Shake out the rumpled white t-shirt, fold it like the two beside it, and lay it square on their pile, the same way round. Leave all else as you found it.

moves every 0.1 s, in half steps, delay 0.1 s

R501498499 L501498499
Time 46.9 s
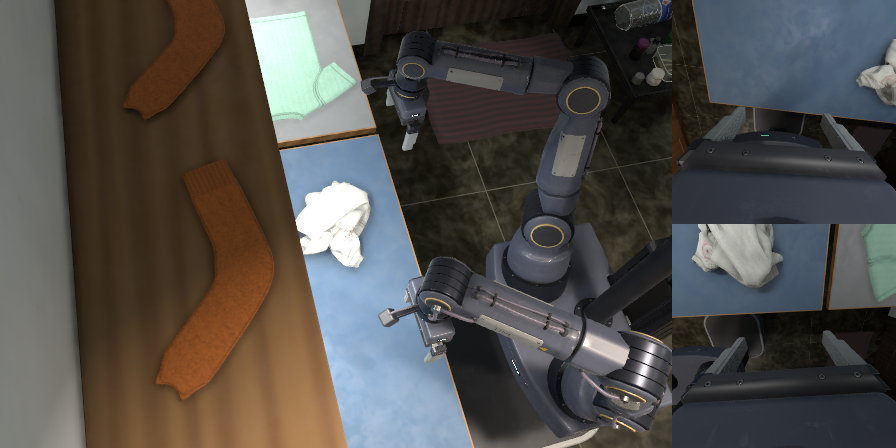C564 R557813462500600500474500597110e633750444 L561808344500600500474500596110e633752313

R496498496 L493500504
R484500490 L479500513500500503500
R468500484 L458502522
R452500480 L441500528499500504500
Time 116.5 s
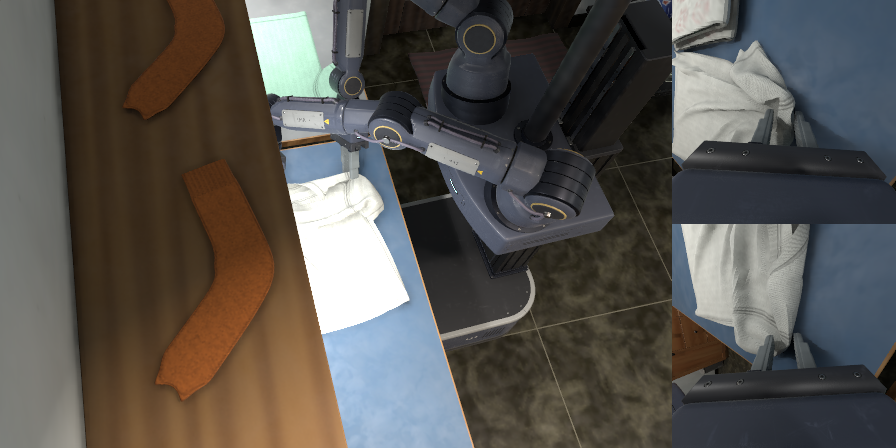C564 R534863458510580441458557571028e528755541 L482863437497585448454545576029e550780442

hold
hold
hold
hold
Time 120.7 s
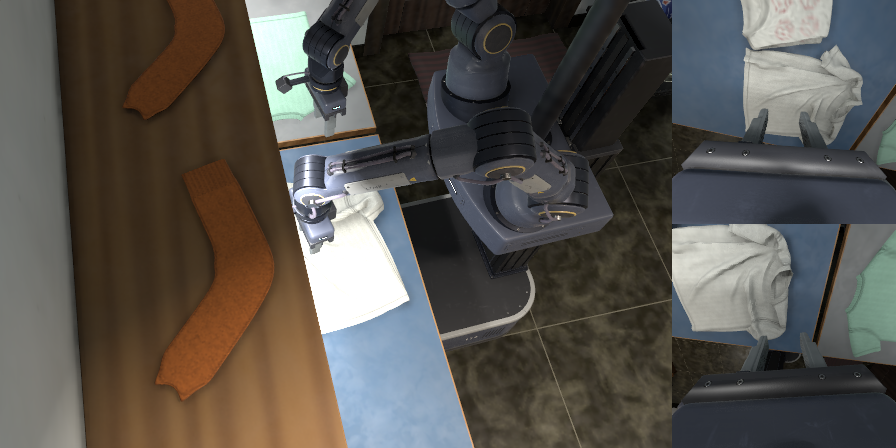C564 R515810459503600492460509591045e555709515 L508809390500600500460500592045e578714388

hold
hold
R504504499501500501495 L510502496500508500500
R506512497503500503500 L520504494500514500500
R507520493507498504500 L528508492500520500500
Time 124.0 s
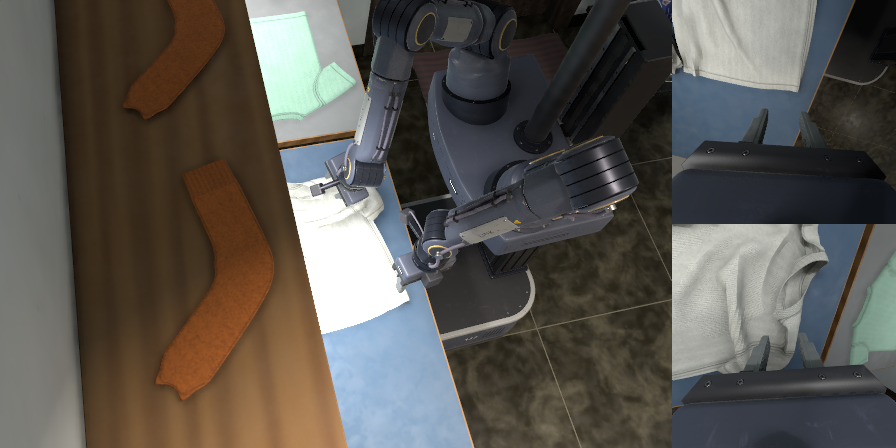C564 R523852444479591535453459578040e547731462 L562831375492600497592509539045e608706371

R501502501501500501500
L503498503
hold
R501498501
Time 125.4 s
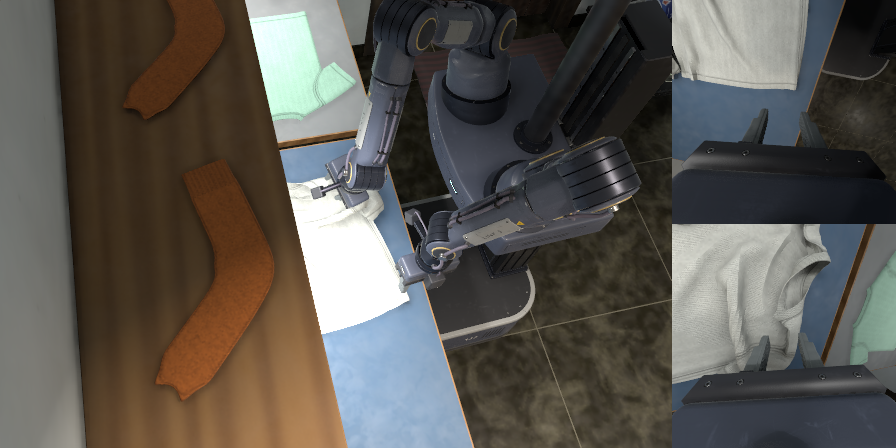C564 R523853444478591536453458577040e548732460 L564832375492600497593508534045e609706371

R494526517
R493530521
R491532523
R493526518
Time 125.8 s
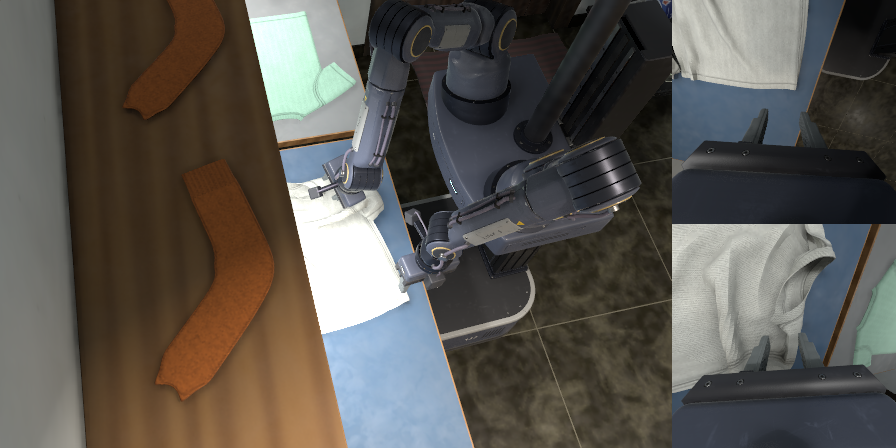C564 R522858447478591536453458577040e546735459 L564832375492600497593508535045e609706371

R496520513
R497512508
R499506504
hold
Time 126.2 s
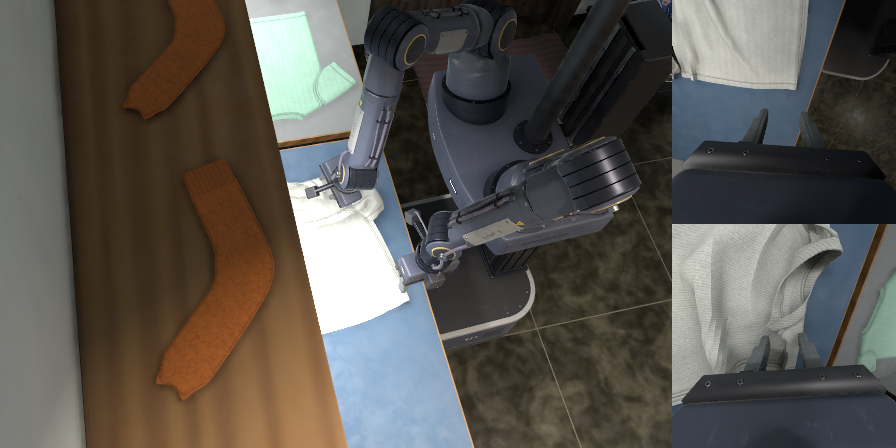C564 R520863450478591536453458577040e544738458 L564832375492600497593508535045e609706371

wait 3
R500502503500500500490
R500500503500500500490
R500500503500500500490
hold
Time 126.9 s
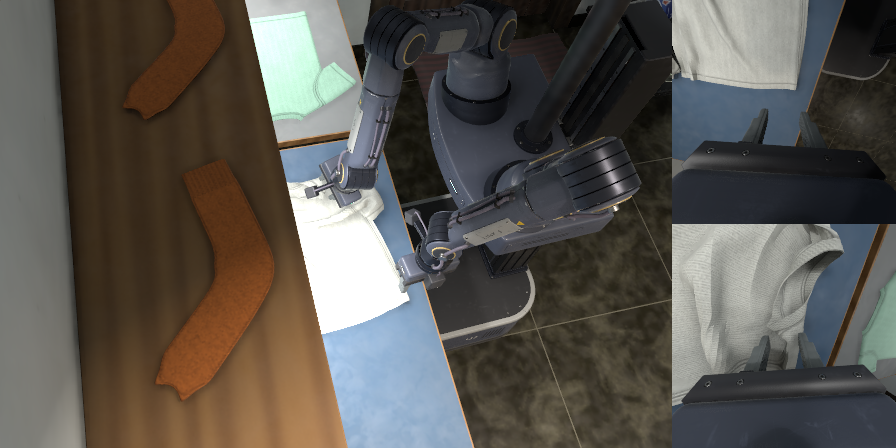C564 R520863450478591536453458577040e544738458 L564832375492600497593508535045e609706371

R501500504500500500490
R503500503500500500490
R501498501500500500490
R500498500500500500490
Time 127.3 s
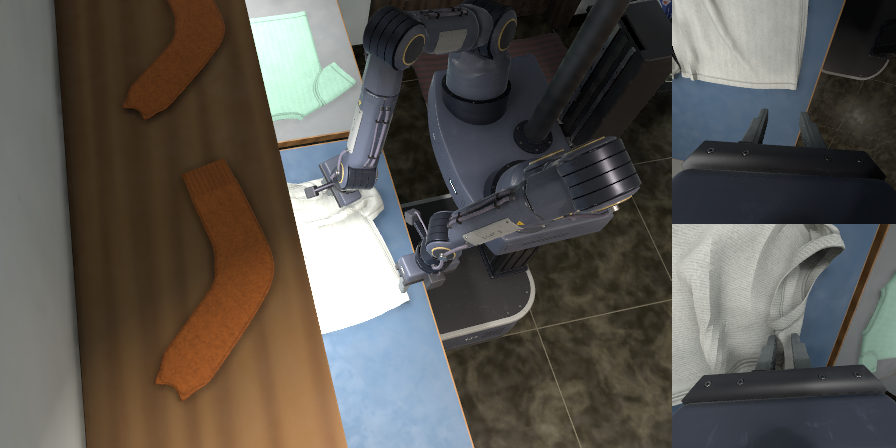C564 R520864450478591536453458577014e544738458 L564832375492600497593508535045e609706371

R501498501499500501493
R501500501499500501495
hold
hold
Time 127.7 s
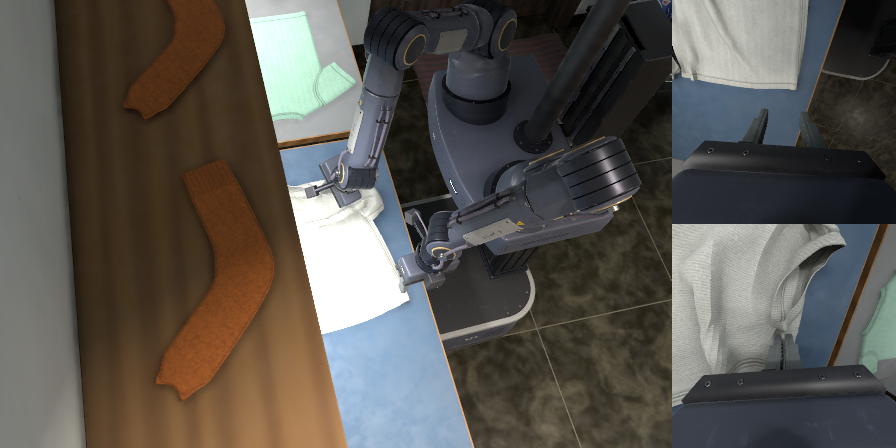C564 R520863450478591535453458578003e544738458 L564832375492600497593508535045e609706371

hold
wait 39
R500496506494502497500
R500492508489504494500
R500486511482506490500
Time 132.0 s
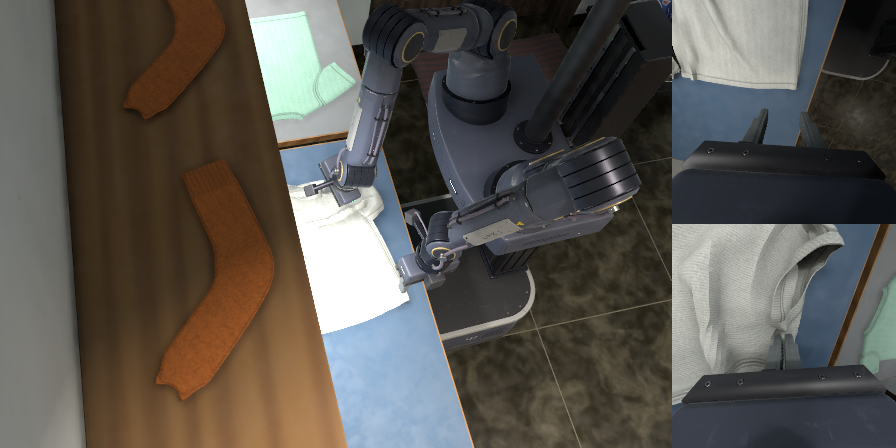C564 R520863451479592533453461579003e544738459 L564832375492600497593508535045e609706371

R500482514476508487500
R499482516472510486500
R499484516472510486500
R499486516472510486500
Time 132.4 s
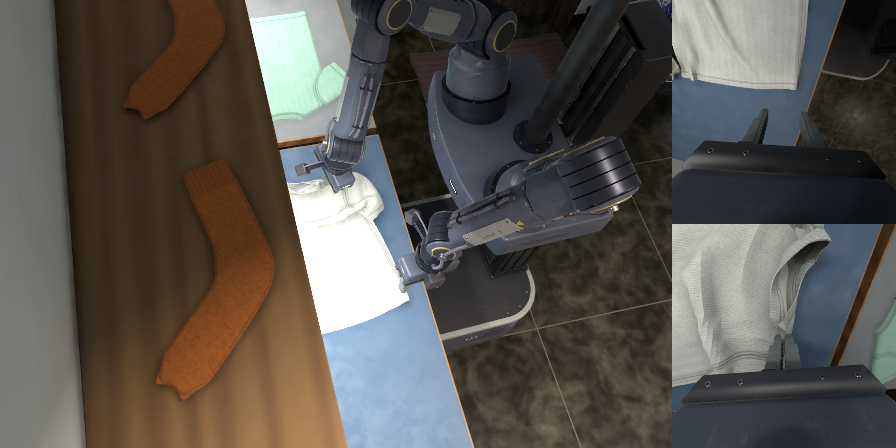C564 R519860453490598517456480587003e538732473 L564832375492600497593508535045e609706371

R499490516472510486500
R499496516472510489500
R499500516473510490500
R500502517473512490500
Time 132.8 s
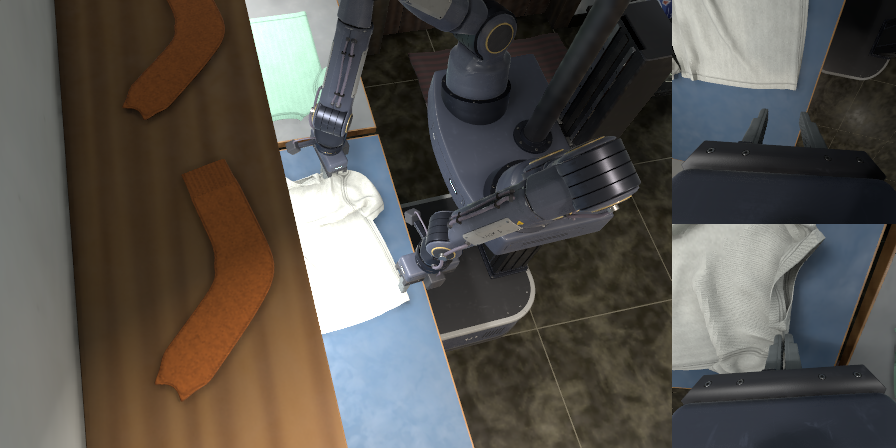C564 R519858456500600496462503592003e532731492 L564832375492600497593508535045e609706371

R497500517470512490500
R497500517470512490500
R497500517473512490500
R497504517472512491500
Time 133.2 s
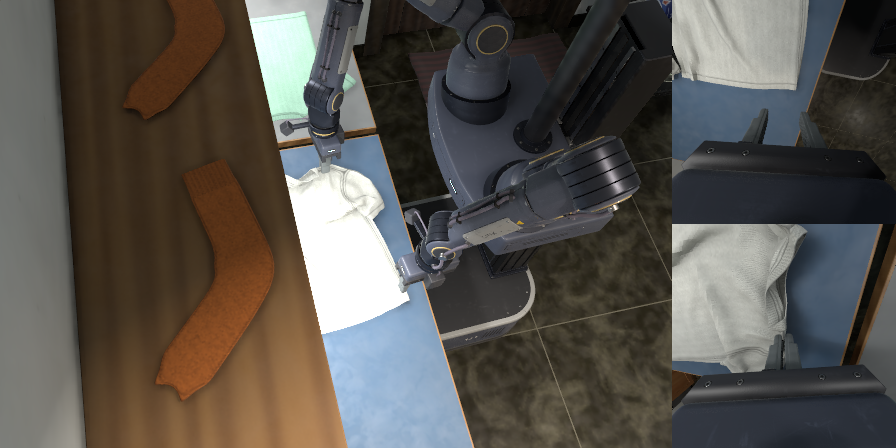C564 R518859460507597475471526592003e529735512 L564832375492600497593508535045e609706371

R497510517470510493500
R497512517472510494500
R499512516472512494500
R497512514472512494500
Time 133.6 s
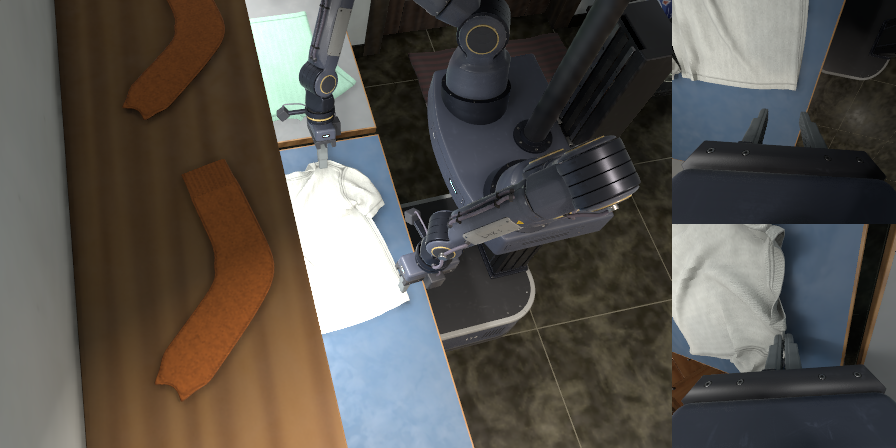C564 R517861463509589455481546587003e528746534 L564832375492600497593508535045e609706371

R497514514472512494500
R497512511476510496500
R500508508483506497500
R501502504
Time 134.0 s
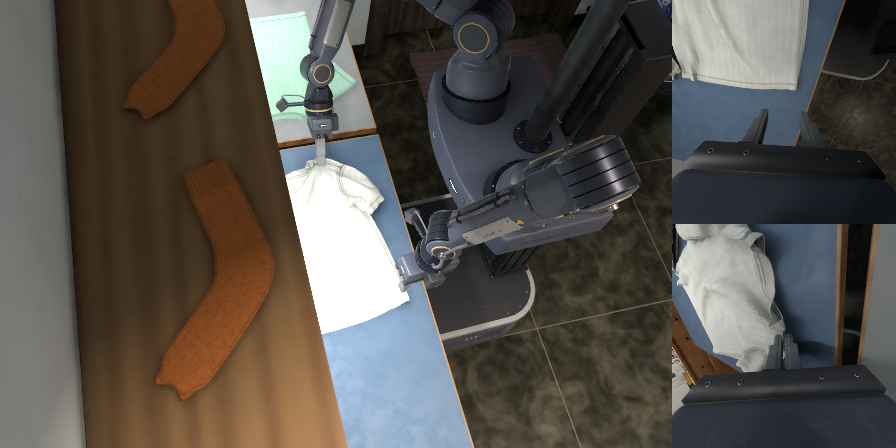C564 R516864466508578438489562577003e533762553 L564832375492600497593508535045e609706371

R501500501497502500500
hold
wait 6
R503498503500500500521
R501496507
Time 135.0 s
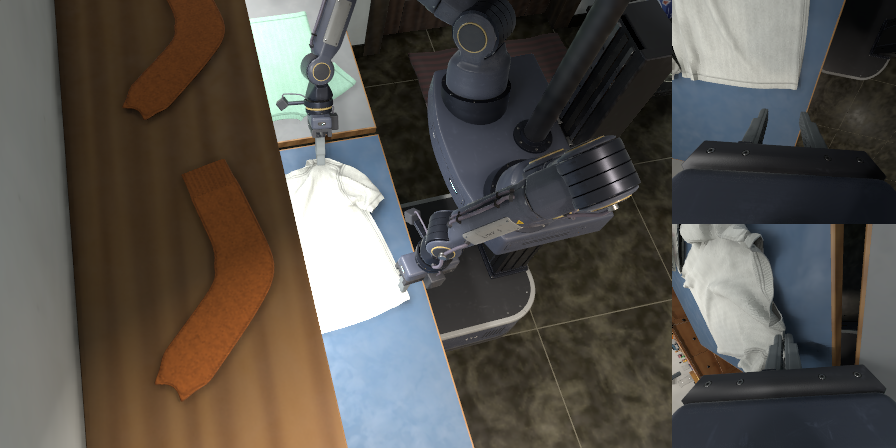C564 R516864466507577436491564576003e534766557 L564832375492600497593508534045e609706371

R499494507
R499494507
R501496507
R501496507
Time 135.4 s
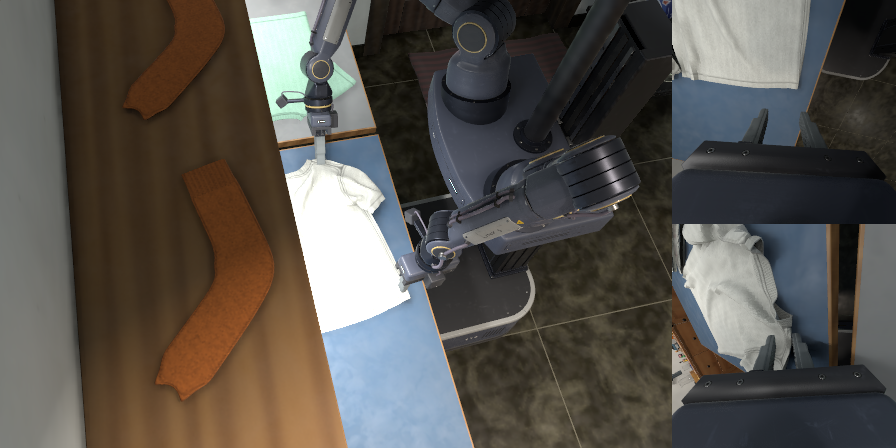C564 R516863468507577436491564576024e535765558 L564832375492600497593508534045e609706371

hold
hold
hold
R497488511500500500521
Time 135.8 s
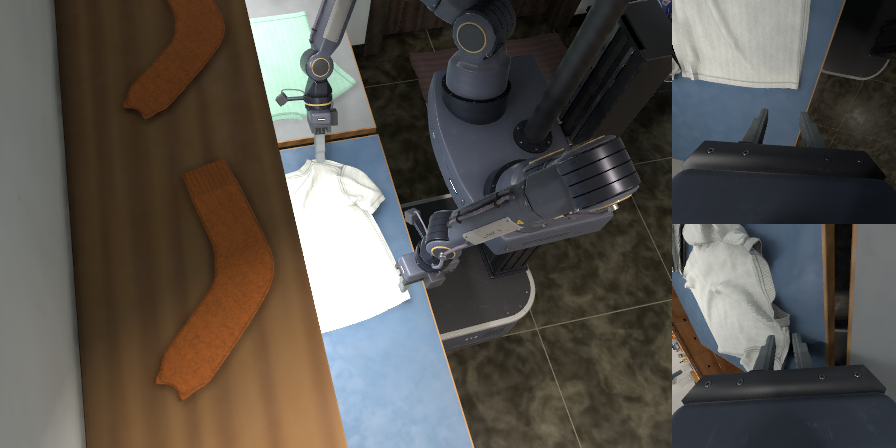C564 R515863469507577436491564576024e536765559 L564832375492600497593508535045e609706371

R494476525500498500500
R496470533501494501500e524484521
R497466534506490503500e521476516
R504468521510482504500
